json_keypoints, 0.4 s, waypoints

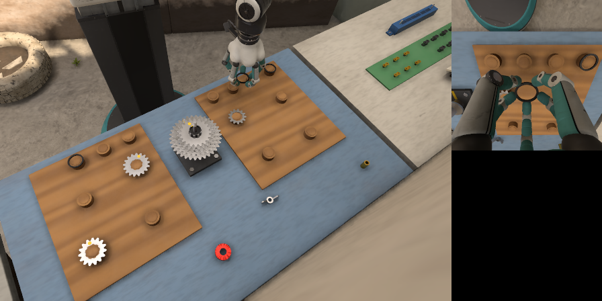R 380 312 96, 0 0 -100, 65 76 0, 41, tips 0 -29 146, 26 -9 146, 17 23 145, -17 23 146, -27 -8 146. Base. Camera 942 21 770, -43 20 -88, 33 94 5
{"arm": {"points": [380.4, 311.7, 215.5, 360.3, 289.1, 95.5, 399.7, 335.5, 95.5], "thumb": [0.0, -28.5, 145.8], "index": [26.3, -8.6, 146.2], "middle": [16.5, 22.7, 145.5], "ring": [-16.9, 23.3, 145.9], "little": [-26.6, -8.4, 145.9]}, "base": [0.0, 0.0, 0.000]}

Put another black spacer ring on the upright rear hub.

{"arm": {"points": [437.3, 243.2, 260.1, 418.2, 220.9, 140.2, 456.0, 265.3, 140.1], "thumb": [0.0, -27.7, 145.5], "index": [23.1, -7.9, 144.8], "middle": [15.5, 22.7, 145.5], "ring": [-15.8, 21.6, 145.2], "little": [-25.0, -8.1, 145.2]}, "base": [-0.1, 0.0, 0.000]}
